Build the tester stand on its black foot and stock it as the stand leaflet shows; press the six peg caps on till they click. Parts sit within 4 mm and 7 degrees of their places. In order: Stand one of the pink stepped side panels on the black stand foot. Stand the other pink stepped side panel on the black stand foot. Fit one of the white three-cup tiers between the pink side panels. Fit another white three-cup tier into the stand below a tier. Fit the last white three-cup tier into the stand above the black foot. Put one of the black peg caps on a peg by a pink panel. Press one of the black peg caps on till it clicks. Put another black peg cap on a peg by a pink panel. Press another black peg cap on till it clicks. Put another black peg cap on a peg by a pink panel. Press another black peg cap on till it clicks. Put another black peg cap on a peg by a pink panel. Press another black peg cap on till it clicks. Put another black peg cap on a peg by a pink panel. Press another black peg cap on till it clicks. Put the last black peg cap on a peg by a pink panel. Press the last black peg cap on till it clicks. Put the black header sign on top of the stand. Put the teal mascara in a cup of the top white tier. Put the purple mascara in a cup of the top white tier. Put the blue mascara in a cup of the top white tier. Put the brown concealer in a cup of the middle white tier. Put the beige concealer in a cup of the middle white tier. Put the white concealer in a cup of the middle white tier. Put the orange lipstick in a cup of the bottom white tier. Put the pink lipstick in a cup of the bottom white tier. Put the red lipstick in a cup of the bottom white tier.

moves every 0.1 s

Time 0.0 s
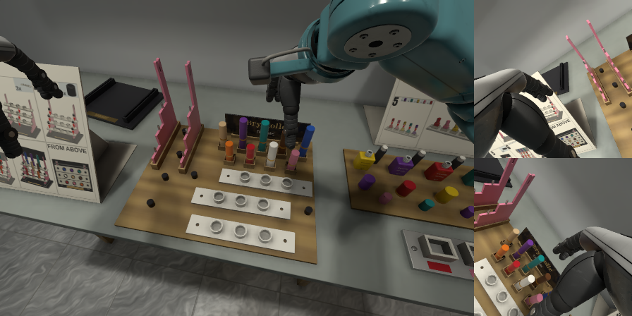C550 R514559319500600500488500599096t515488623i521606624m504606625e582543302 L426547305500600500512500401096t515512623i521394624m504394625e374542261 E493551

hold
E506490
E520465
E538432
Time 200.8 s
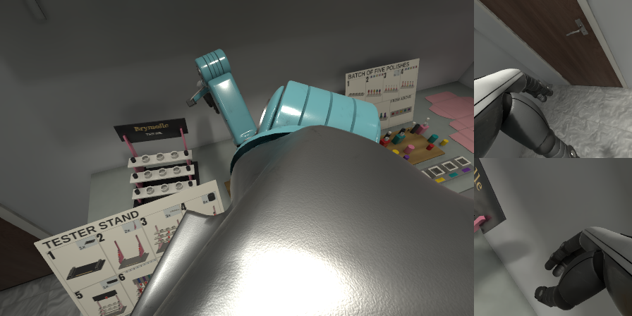C549 R480610398522596514450499586029t515525624i521569626m504569625e512603322 L376548206500600500594500467096t515512623i521394624m504394625e404548144 E429550

R556509501496493503500
R555512499496493503500
R554515497497494503500
R554518494497494503500
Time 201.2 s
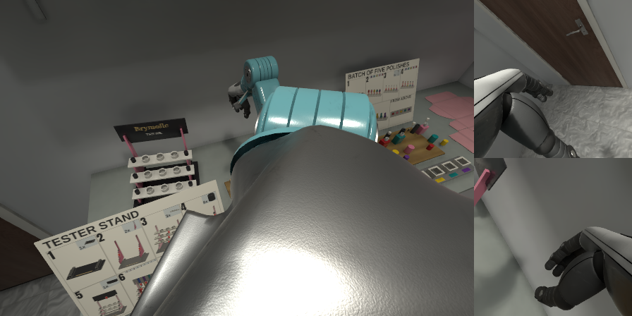C549 R503616397516598512441500581029t515525624i521569626m504569625e527604316 L376548206500600500594500467096t515512623i521394624m504394625e404548144 E429550

R553520491497493503500
R552522490497493503500
R552524489497494502500
R552525487497494502500
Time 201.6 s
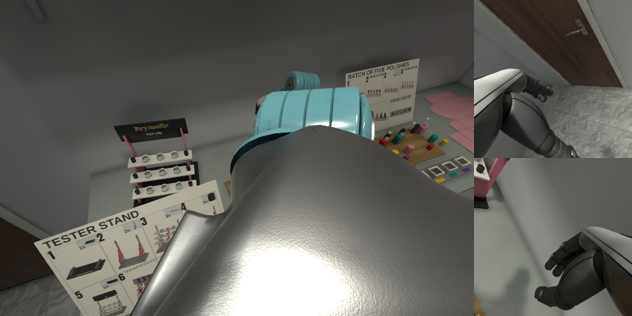C549 R525625393511599509433501575029t515525624i521569626m504569625e539604308 L376548206500600500595500467096t515512623i521394624m504394625e404548144 E429550

R551524486497493503500e521496484
R550524486497493503500
R548524487498494503500
R546525488498494502500
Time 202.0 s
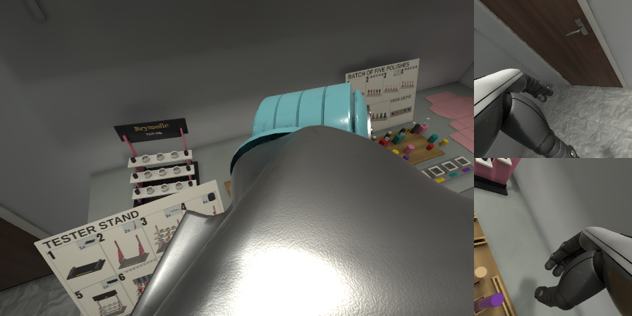C549 R545635387505600506426500568029t515525624i521569626m504569625e548601302 L376548206500600500594500467096t515512623i521394624m504394625e404548144 E429550

R543528488498495502500
R534528490498496502500
R522525493498497501500
R511517497
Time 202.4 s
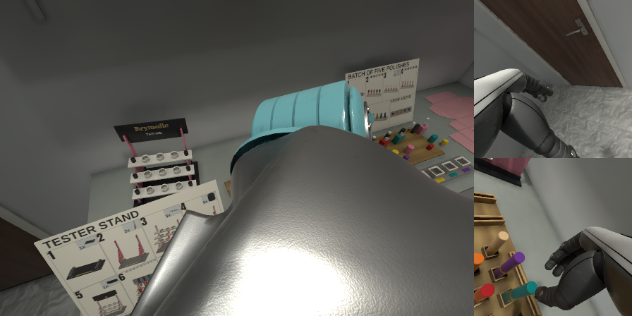C549 R558646383502600504423500563029t515525624i521569626m504569625e553598302 L376548206500600500595500467096t515512623i521394624m504394625e404548144 E429550

R504508498
hold
hold
hold
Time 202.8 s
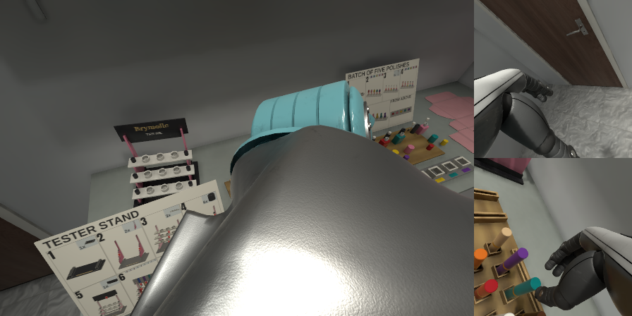C549 R558647383503600504423500563029t515525624i521569626m504569625e554598302 L376548206500600500595500467096t515512623i521394624m504394625e404548144 E429550

R499506500
R498513500
R498519499501500500500
R498522499
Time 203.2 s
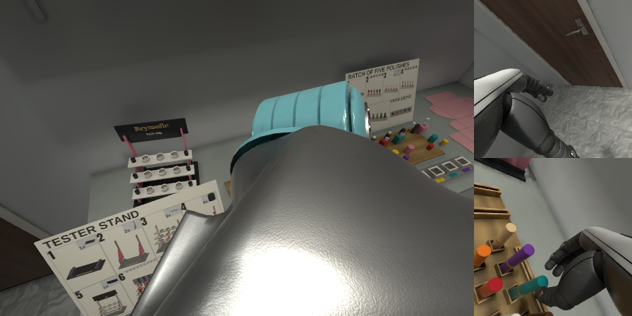C549 R558655382503600504423499563029t515525624i521569626m504569625e552599302 L376548206500600500595500467096t515512623i521394624m504394625e404548144 E429550

R499519499
R500513500
R501506500
hold
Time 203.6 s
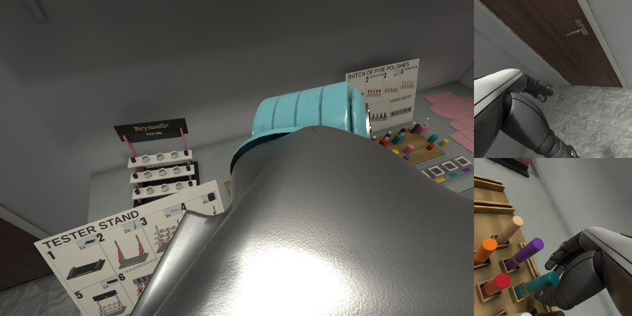C549 R558658382503600504423499563029t515525624i521569626m504569625e551599303 L376548206500600500595500467096t515512623i521394624m504394625e404548144 E429550

hold
hold
Rt500505500i500494500m501495500
hold
Ri500493500m500495500
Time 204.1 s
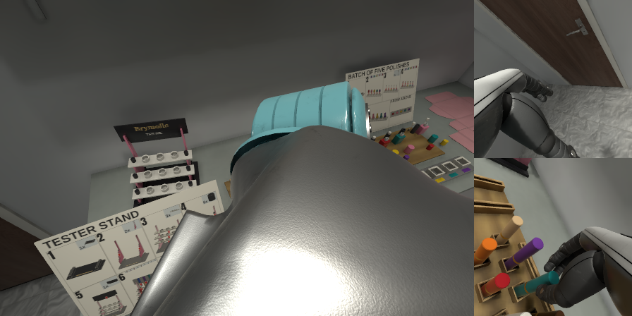C549 R558658382503600505423499563020t515529624i521564626m504565625e551599303 L376548206500600500595500467096t515512623i521394624m504394625e404548144 E429550

Rt500504500i500493500m500495500
Rt500504500i500493500m500495500
Rt500501500m500495500
Rt500499500i500499499m500494500
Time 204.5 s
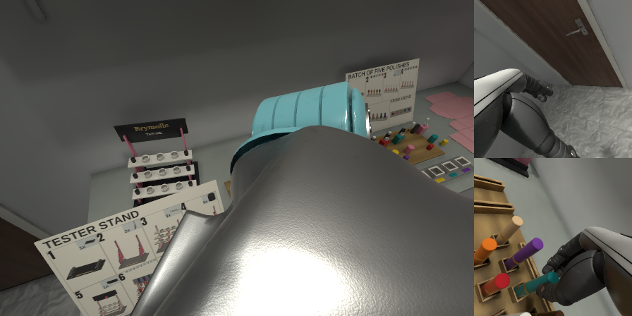C549 R558658382503600505423499563015t515529625i521559627m504559626e551599303 L376548206500600500595500467096t515512623i521394624m504394625e404548144 E429550

Rt500502500i500495499m500499500
Rt501510498i500493498m500499499
Rt501515496i500490497m500499498
Rm500497498
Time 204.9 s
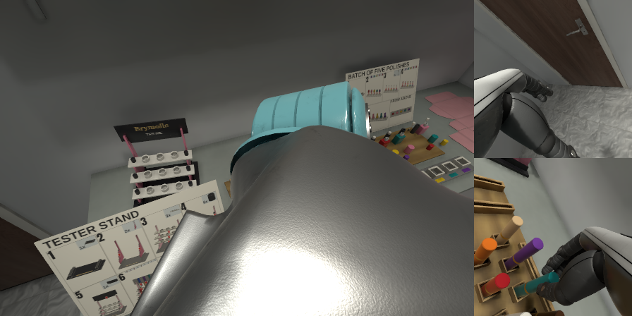C549 R558658382503600504423500563012t515531625i522557626m504559625e551599303 L376548206500600500595500467096t515512623i521394624m504394625e404548144 E429550

R500499500t501514496i499490496m500496498
R499489499m500495498e499501497
R499476498e501501494
R498464499t502514496i499490497
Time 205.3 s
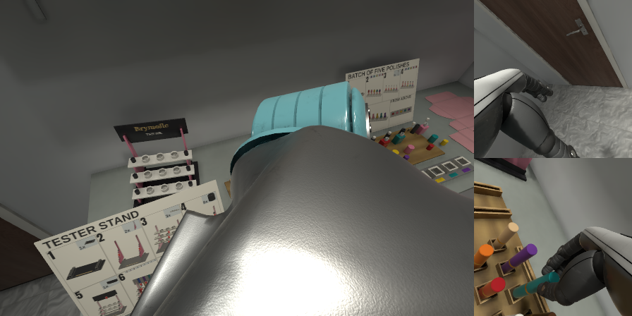C549 R557651382503600505423499563011t515531625i521557626m504559625e551600301 L376548206500600500595500467096t515512623i521394624m504394625e404548144 E429550

R497456500500499500500
R493453500500498500500t502516495i499489496m501495498
R488453499500497500500t502518495i499488496m501494498
R479455499500496500500
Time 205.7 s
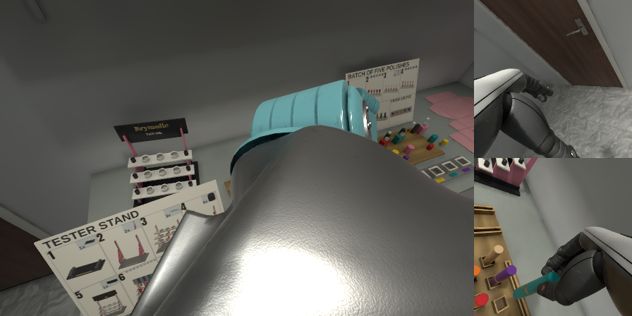C549 R554631382504600505421500561011t515532625i522557626m504559625e555597300 L376548206500600500595500467096t515512623i521394624m504394625e404548144 E429550

R470459500499494500500
R461468499499492501500i498487495e495500511
R455476498500490501500
R449485499500489501500
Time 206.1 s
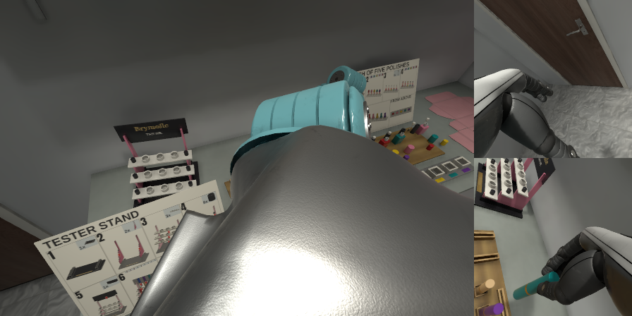C549 R537619381503600505414500551011t515532625i521557626m504559626e554597303 L376548206500600500595500467096t515512623i521394624m504394625e404548144 E429550

R444491499500488501500
R441496498499488501500
R441498498500488501500
R441500501500488501500e479504518
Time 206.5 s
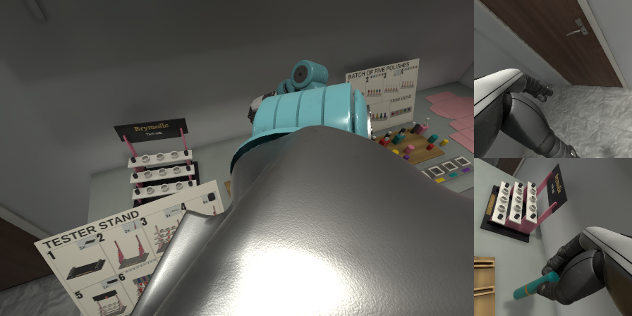C549 R512617381501600505406499535011t515532625i521557626m504559626e548599309 L376548206500600500595500467096t515512623i521394624m504394625e404548144 E429550

R442501503500488501500e477503521
R443500502500488501500e478501522
R444498500500488501500e478499521
R444498499500488501500e476498521
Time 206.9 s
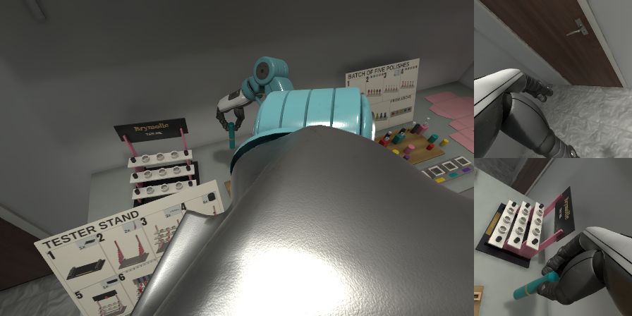C549 R488617381500600505402499518011t515532625i521557626m504559626e539599318 L376548206500600500595500467096t515512623i521394624m504394625e404548144 E429550

R444498499500488501500
R444498499500488501500
R443499500500488501500
R442501500500488501500
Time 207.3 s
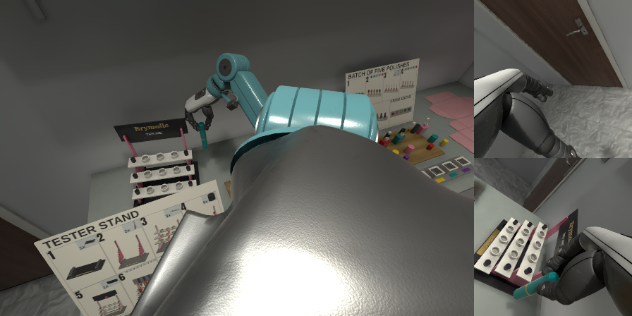C549 R463617381499600505400499500011t515532625i521556626m504559626e528597328 L376548206500600500595500467096t515512623i521394624m504394625e404548144 E429550

R442502501500488501500
R444505501500489501500e461491516
R448509501500490501500e461492511
R462512500500492501500e471495505
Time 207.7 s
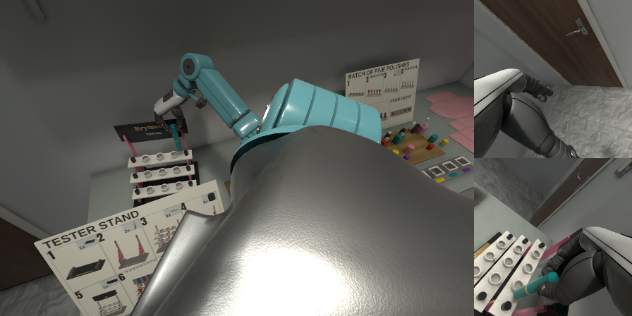C549 R441620382498600504401499485011t515532625i521556626m504559626e512592336 L376548206500600500595500467096t515512623i521394624m504394625e404548144 E429550

R478512500
R491508499501498501500
hold
R500501500500500501500
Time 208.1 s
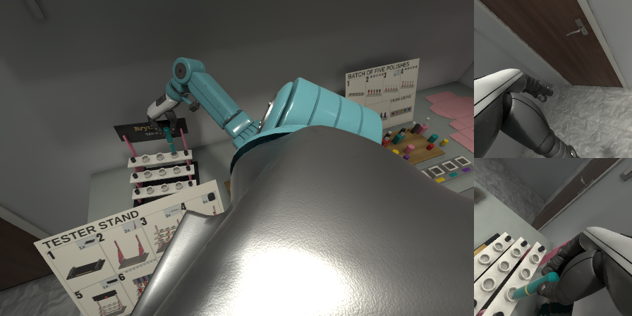C549 R437622381497600505402498482011t515532625i521556626m504559626e507592336 L376548206500600500595500467096t515512623i521394624m504394625e404548144 E429550

hold
hold
R500502498499500499500
R500504497498500499500
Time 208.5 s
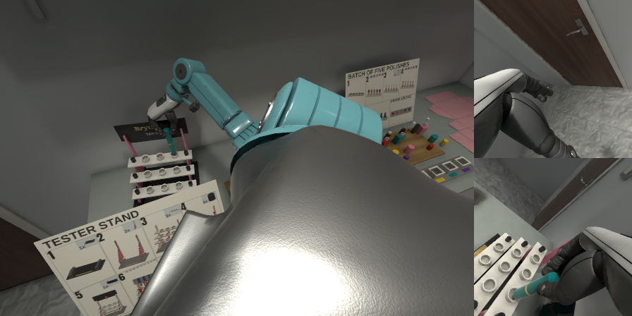C549 R437623381498600503402498482011t515532625i521556626m504559626e507592336 L376548206500600500595500467096t515512623i521394624m504394625e404548144 E429550

R500503498498500499500
hold
hold
hold
R501500500500500501500
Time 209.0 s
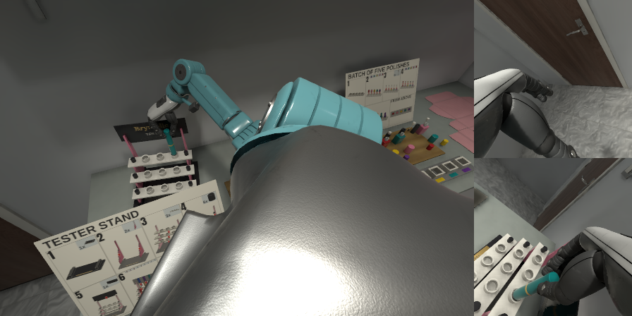C549 R437623381498600502402498482011t515532625i521556626m504559626e507592336 L376548206500600500595500467096t515512623i521394624m504394625e404548144 E429550

R501502500
R500504500
R499507500
R500509499
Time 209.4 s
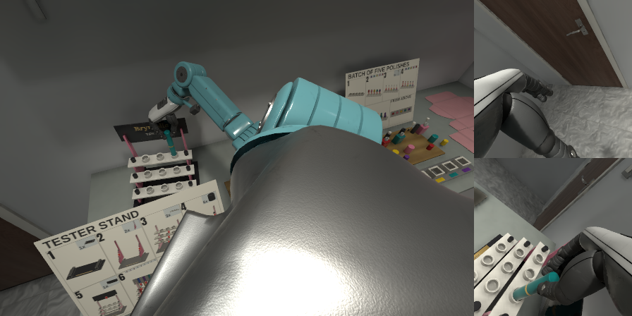C549 R437626380497600502402498482011t515532625i521556626m504559626e507593335 L376548206500600500595500467096t515512623i521394624m504394625e404548144 E429550

R500508499
R500505500
hold
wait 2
Rt501509498i500494498m500497499
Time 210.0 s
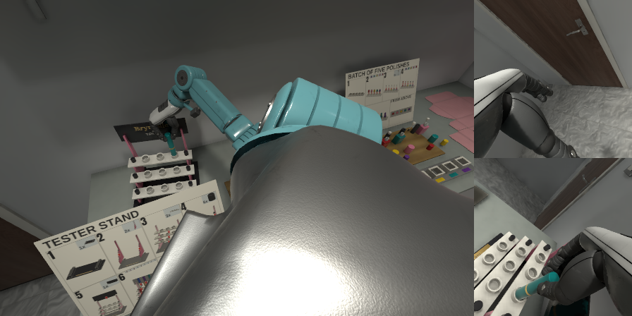C549 R437627381497600502402498482011t515532625i521556626m504559626e507593335 L376548206500600500595500467096t515512623i521394624m504394625e404548144 E429550

Rt500499500i500499500m500499500
Ri500501500m500501500
Rt500499500i499502500m500502500
Rt500499500i500502500m500503500
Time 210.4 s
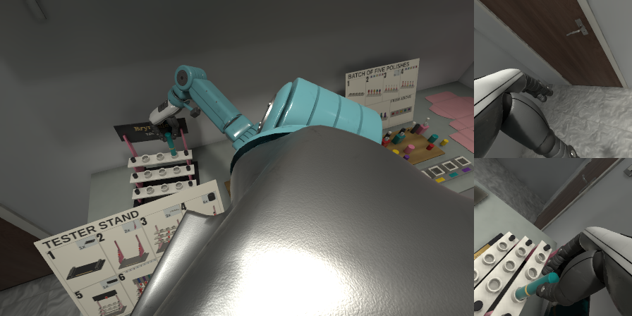C549 R437627380497600502402498482015t515529625i521558627m504560626e507593335 L376548206500600500595500467096t515512623i521394624m504394625e404548144 E429550

Rt500498500i500503500m500503500
Rt500493499i500514499m500508499
Ri500511499
Rt500497500i500507499
